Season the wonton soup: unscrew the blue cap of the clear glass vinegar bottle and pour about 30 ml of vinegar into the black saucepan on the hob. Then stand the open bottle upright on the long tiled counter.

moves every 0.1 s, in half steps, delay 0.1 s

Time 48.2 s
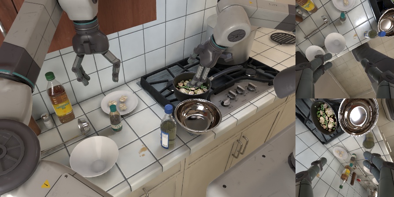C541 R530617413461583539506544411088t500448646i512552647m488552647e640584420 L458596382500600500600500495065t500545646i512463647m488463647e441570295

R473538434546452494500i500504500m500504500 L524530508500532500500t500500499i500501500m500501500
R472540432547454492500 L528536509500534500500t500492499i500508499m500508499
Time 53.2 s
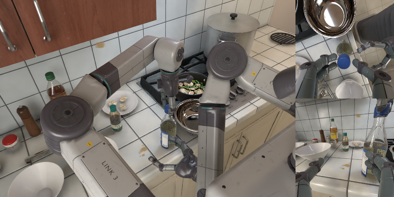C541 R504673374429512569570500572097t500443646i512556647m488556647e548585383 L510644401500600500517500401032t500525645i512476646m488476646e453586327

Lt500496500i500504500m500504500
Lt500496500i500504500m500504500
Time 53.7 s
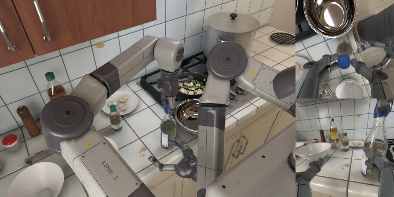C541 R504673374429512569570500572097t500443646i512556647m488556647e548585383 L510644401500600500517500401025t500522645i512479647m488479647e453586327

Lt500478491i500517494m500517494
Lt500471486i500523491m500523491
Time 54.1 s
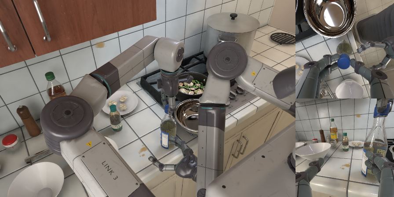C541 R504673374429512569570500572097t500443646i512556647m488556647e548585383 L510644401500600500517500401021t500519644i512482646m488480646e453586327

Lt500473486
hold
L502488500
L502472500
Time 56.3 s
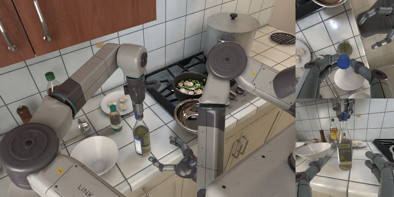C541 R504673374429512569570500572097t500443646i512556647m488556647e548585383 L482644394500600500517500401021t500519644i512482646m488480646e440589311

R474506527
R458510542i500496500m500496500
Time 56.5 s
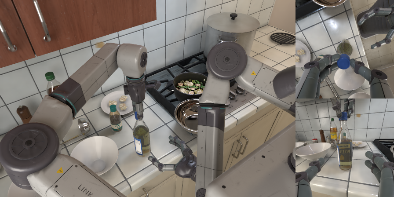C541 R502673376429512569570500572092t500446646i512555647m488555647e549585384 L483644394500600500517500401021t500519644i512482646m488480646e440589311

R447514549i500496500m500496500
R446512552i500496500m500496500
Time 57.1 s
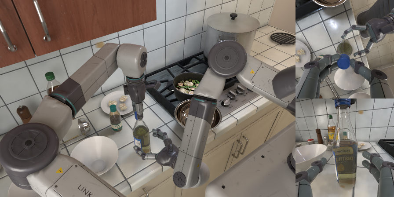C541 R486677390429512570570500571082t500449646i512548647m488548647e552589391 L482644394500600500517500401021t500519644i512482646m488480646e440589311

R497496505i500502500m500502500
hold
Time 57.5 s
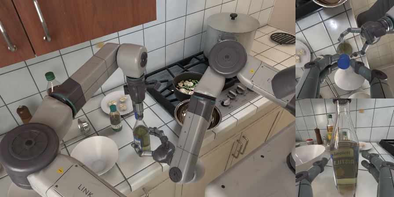C541 R485678392429512569570500572081t500450646i512548647m488548647e553589391 L483644394500600500517500401021t500519644i512482646m488480646e440589311

hold
R499496504t500506500i500495500m500495500
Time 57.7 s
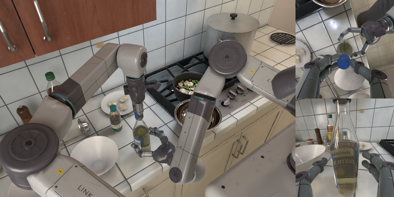C541 R485678392429512569570500572082t500450646i512549647m488549647e553589391 L482644394500600500517500401021t500519644i512482646m488480646e440589311

R495496507
hold
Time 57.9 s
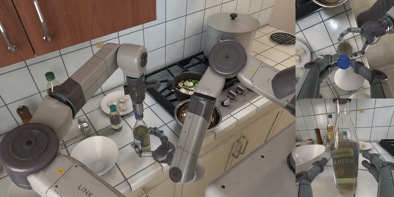C541 R484678392429512569570500572075t500454646i512546647m488546647e553589391 L483644394500600500517500401021t500519644i512482646m488480646e440589311

Ri500495500m500495500
Ri500495500m500495500
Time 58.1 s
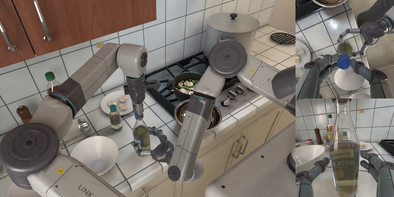C541 R484678393429512569570500572072t500456646i512544647m488544647e553589391 L483644394500600500517500401021t500519644i512482646m488480646e440589311

Rt500501500i500495500m500495500
Rt500504500i500495500m500495500
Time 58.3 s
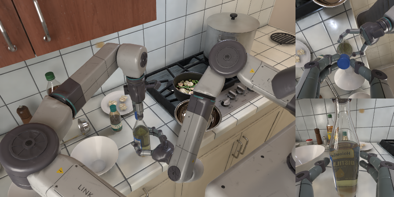C541 R484678393429512569570500572068t500456646i512541647m488541647e553589391 L483644394500600500517500401021t500519644i512482646m488480646e440589311

Rt500505500i500495500m500495500
Rt500505500i500500499m500500499
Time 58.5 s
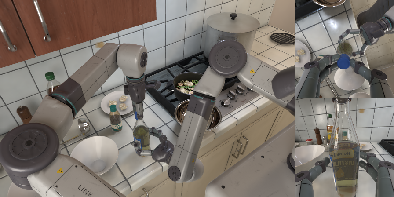C541 R484678393429512569570500572065t500458646i512539647m488540647e553589391 L483644394500600500517500401021t500519644i512482646m488480646e440589311

Rt500505500i500501500m500501500
R502498498t500501500i500499500m500499500
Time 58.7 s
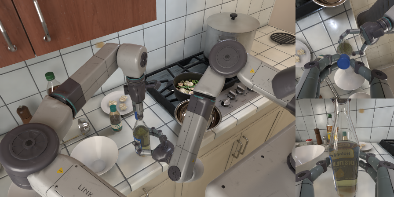C541 R484678393429512569570500572062t500461646i512540646m488540646e553589391 L483644394500600500517500401021t500519644i512482646m488480646e440589311

Rt500511498i500489499m500489499
Rt500523494i500479496m500479496
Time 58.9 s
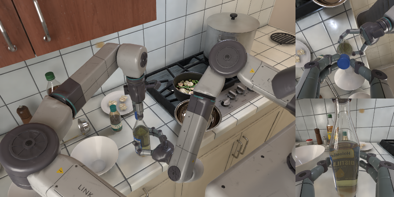C541 R484678392429512569570500572062t500461646i512540647m488540647e553589391 L482644394500600500517500401021t500519644i512482646m488480646e440589311

Rt500531490i500473494m500472494
Rm500474494
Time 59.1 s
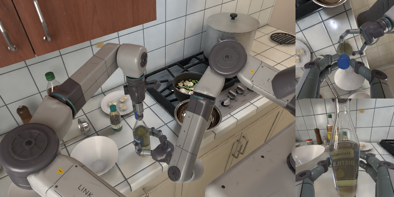C541 R484678393429512569570500572058t500463645i512538646m488538646e553589391 L483644394500600500517500401021t500519644i512482646m488480646e440589311

Rt500532490i500472494m500472494
hold
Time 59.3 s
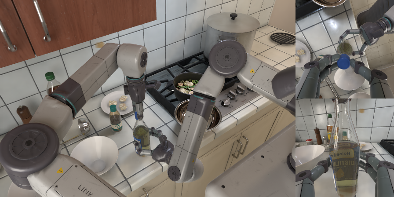C541 R484678393429512569570500572057t500463645i512538646m488538646e553589391 L483644394500600500517500401021t500519644i512482646m488480646e440589311

L504494499500490500500
L504494499500480500500
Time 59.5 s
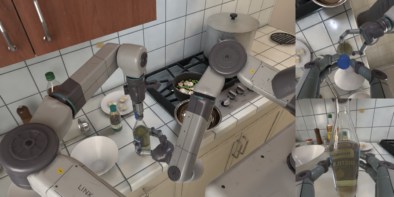C541 R484678393429512569570500572057t500463645i512538646m488538647e553589391 L483644394500600500522500402021t500519644i512482646m488480646e440589311

L504494499500470500500
L504494499500462500500
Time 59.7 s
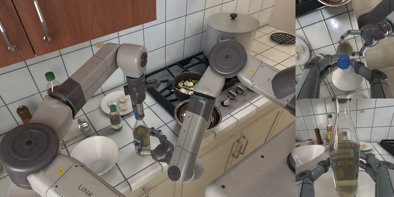C541 R484678393429512569570500572057t500464645i512538647m488538647e553589391 L483644394500600500529500404021t500519644i512482646m488480646e440589311

L504494501500450500500
L504494501500438500500e507488505
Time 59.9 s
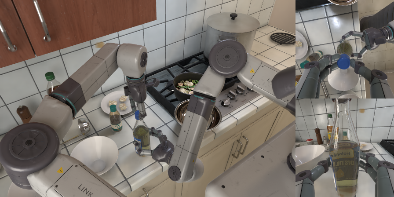C541 R484678393428512569569500572057t500464645i512538647m488538647e553588391 L483644395501600500550500413021t500519644i512482646m488480646e440588311

L502494502500426500500
L502494500500416502500
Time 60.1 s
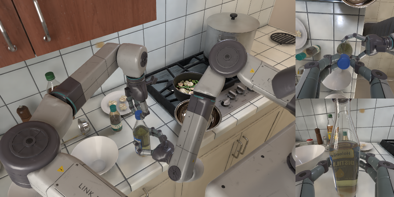C541 R484678393429512569569500572057t500464645i512538647m488538647e553588391 L483644395500600500567500425021t500519644i512482646m488480646e440587311

L502494500500406500500
L502494502500398500500e506486501
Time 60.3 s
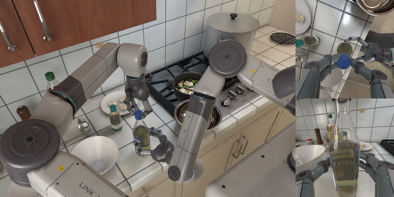C541 R484678393429512569570500572057t500463645i512538647m488538647e553589391 L483644395500600500587500451021t500519644i512482646m488480646e441586311

L502496502500392500500
L502496502500394500500
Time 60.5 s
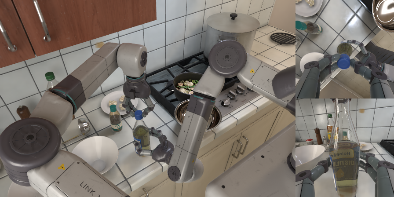C541 R484678393429512569570500572057t500463645i512538647m488538647e553589391 L483644395500600500600500497021t500519644i512482646m488480646e441584311

L502494500500394500500e508482501
L502494500500394500500
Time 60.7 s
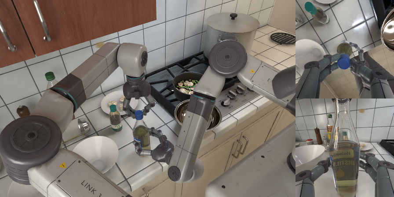C541 R484678393429512569570500572057t500463645i512538647m488538647e553589391 L482644395500600500593500536021t500519644i512482646m488480646e442582310

L502494500500394500500
L502494500500394500500
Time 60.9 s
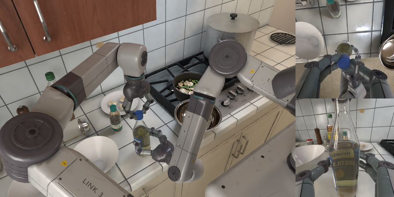C541 R484678392429512569570500572057t500463645i512538647m488538647e553589391 L482644395500600500580500560021t500519644i512482646m488480646e443581310

L500494498500394500500e508482499
L502494498500392500500
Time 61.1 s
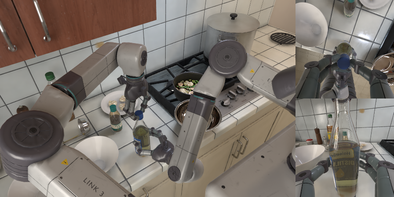C541 R484678392429512569570500572057t500463645i512537647m488538647e553589391 L482644395500600500543500590021t500519644i512482646m488480646e443579310

L502494498500392500500
L502494498500392500500e508484499
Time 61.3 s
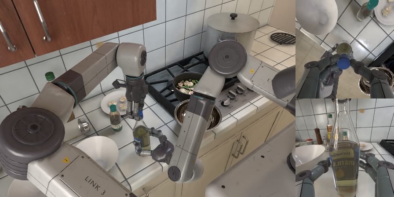C541 R484678392429512569570500572057t500463645i512538647m488538647e553589391 L482644395500600499504501600021t500519644i512482646m488480646e444577310

L502494498500394502500
L502494498500394502500
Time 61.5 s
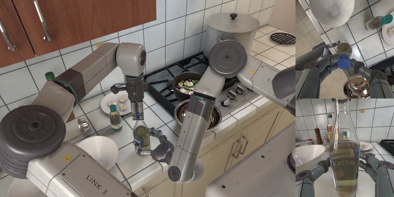C541 R484678392429512569570500572057t500463645i512538647m488538647e553589391 L482644395500600499467501594021t500519644i512482646m488480646e445575309

L502496498502394500500e510482498
L502496498502394500500
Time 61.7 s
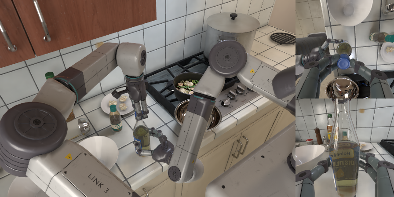C541 R484678392429512569570500572057t500463645i512538647m488538647e553589391 L482644395500600500442500581021t500519644i512482646m488480646e446573309

L504496497500392500500
L504496497500394500500e517478503
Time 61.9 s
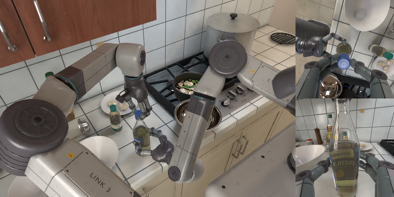C541 R484678392429512569570500572057t500463645i512538647m488538647e553589391 L482644394501600500410501544021t500519644i512482646m488480646e447571308

L504496497500394502500
L504496497500394502500
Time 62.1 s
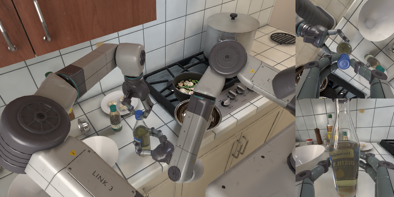C541 R484678393429512569570500572057t500463645i512538647m488538647e553589391 L482644394500600500401500517021t500519644i512482646m488480646e449568308

L504494497500394500500t500474487m500525489e504494501
L504492497500400500500
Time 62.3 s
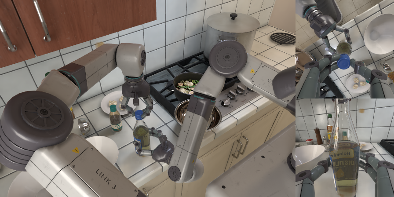C541 R484678393429512569570500572057t500463645i512538647m488538647e553589391 L482643394500600500402500478021t500519644i512482646m488480646e449567307

L504490497500422502500
L506490499500448502500
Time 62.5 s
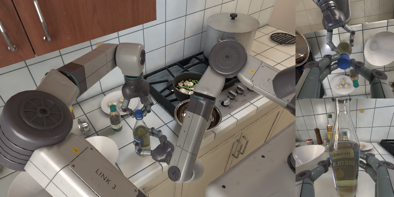C541 R484678392429512569570500572057t500463645i512538647m488538647e553589391 L482642394500600500416500446021t500519644i512482646m488480646e450565307

L506492499500474500500
hold
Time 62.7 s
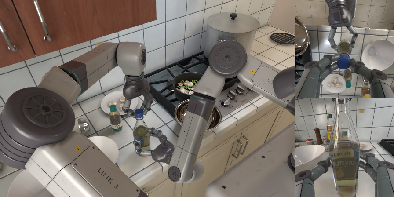C541 R484678392429512569570500572057t500463645i512538647m488538647e553589391 L482642394500600500420500441021t500519644i512482646m488480646e451564307

hold
L502480498
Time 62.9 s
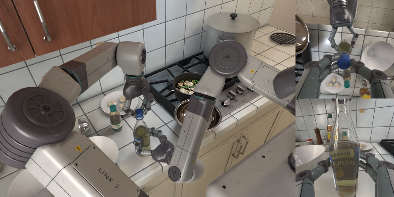C541 R484678392429512569570500572057t500463645i512538647m488538647e553589391 L482642394500600500420500440021t500519644i512482646m488480646e451564307

L499462496
L492454489500506500500
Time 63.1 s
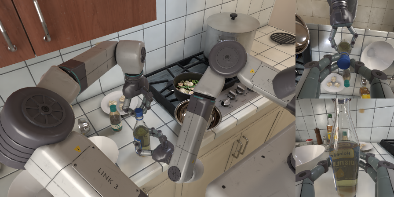C541 R484678392429512569570500572057t500463645i512538647m488538647e553589391 L482638394500600500420500440021t500519644i512482646m488480646e451563306

R502494500 L480458477500514500500
R502478502 L461466464500524500500
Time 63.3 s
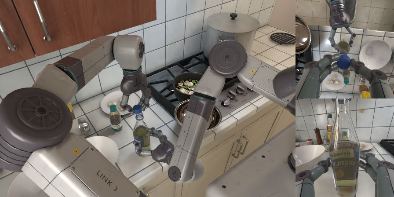C541 R484678392429512569570500572057t500463645i512538647m488538647e553589391 L480634392501600500417500444021t500519644i512482646m488480646e450563303

R503460504500502502500 L450476454500532500500
R502438514499508504500 L456498457500536500500
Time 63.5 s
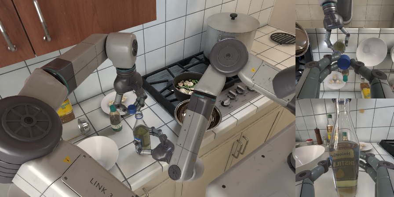C541 R484675393429512570570500571057t500463645i512538647m488538647e554586392 L474632387501600500411501454021t500519644i512482646m488480646e446564297

R507424527495516507500 L468518467498538502500
R514416548492524512500 L487542482498538502500
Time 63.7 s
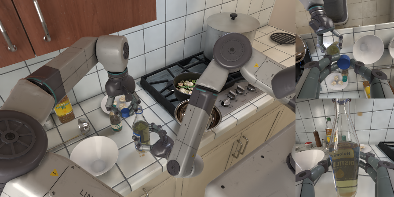C541 R484665397434512574575504566057t500463645i512538647m488538647e558581394 L469635383500600500405500470021t500519644i512482646m488480646e443566293

R521422563490528514500 L504560497500538500500
R525438575489526518500 L511572504500538500500
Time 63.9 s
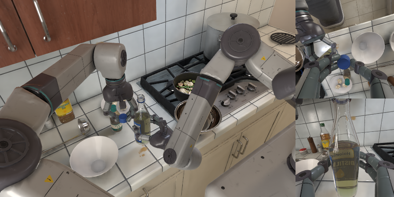C541 R487658404442512580581511557057t500463645i512538647m488538647e563578397 L470642383501600500401501484021t500519644i512482646m488480646e442569294

R527450579488524522500 L511578506500538502500
R532464582488522526500 L511578504500538502500e495530529
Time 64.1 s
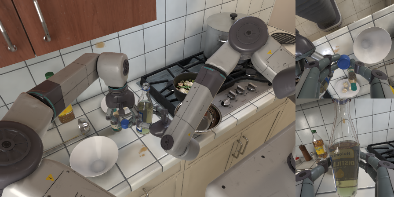C541 R489655411446512583584517552057t500463645i512538647m488538647e568576401 L470649384500600500400500494021t500519644i512482646m488480646e440572296

R535468587489522528500 L511582502500538500500e495532529
R539476589489522528500 L512584502500538500500e493538530
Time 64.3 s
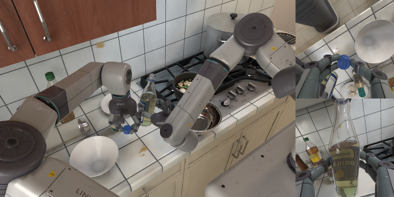C541 R493651423453510588585531542057t500464645i512538647m488538647e574576405 L471660384500600499401500511021t500519644i512482646m488480646e440575299

R539480587488522526500 L513582504500536500500e493540530
R539484585488522526500 L513580504502536500500e493544530
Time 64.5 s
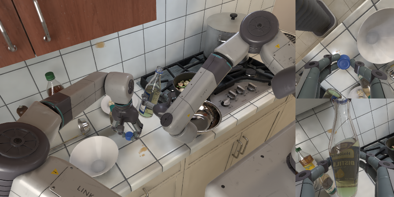C541 R496650430458510590585538535057t500464645i512538647m488538647e579577409 L472667385500600499402500522021t500519644i512482646m488480646e439579302

R539484585489520528500 L511580502502538500500e488558526
R535488575489516532500 L508580501500538500500e488562524
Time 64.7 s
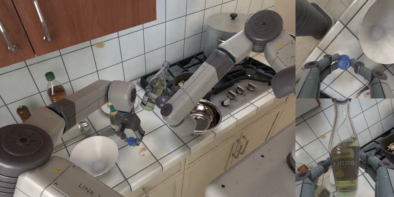C541 R501649441465511593582551525057t500464645i512538647m488538647e585578413 L473678385500600499408500538021t500519644i512482646m488480646e438585304

R527494564492510534500 L506576501500534500500e494554525
R521498555492508534500 L506558501502526500500e502536524
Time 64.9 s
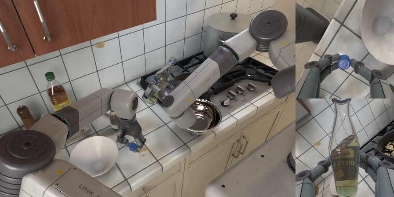C541 R503649446467510594578559522057t500464645i512538647m488538647e589580415 L473684386500600499412501547021t500519644i512482646m488480646e437590306

R523502555492508536500 L506550499502520502500e501528520
R521500551493506534500 L504538499502512502500e503522518
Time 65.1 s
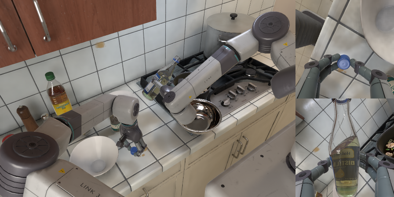C541 R505650453468509594570569517057t500464645i512538647m488538647e593583418 L474690386500600500415500553021t500519644i512482646m488480646e437593308

R520504545493506530500 L504538497500504500500e503524516
R516502536494504525500 L504536497e503524516
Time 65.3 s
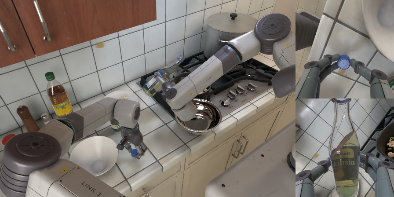C541 R507651458469508595563577514057t500464645i512538647m488538647e596585420 L474694386500600499417500555021t500519644i512482646m488480646e437595309

R510500525497504519500 L502530500e505516515
R506498511 L502520498
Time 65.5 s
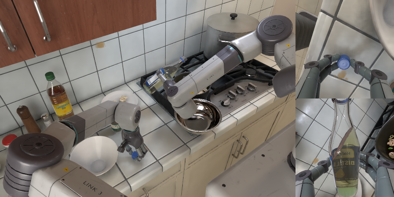C541 R508652462471507595557582511057t500464645i512538647m488538647e598587421 L474699386500600499416501555021t500519644i512482646m488480646e437597311

hold
hold
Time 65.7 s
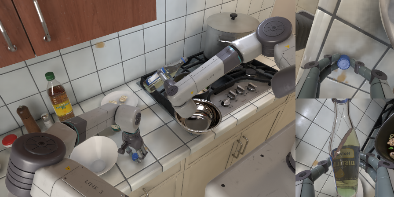C541 R508652462471507595557582511057t500464645i512538647m488538647e598587421 L474699386500600499416500555021t500519644i512482646m488480646e437597311

R501494496500500502500
hold
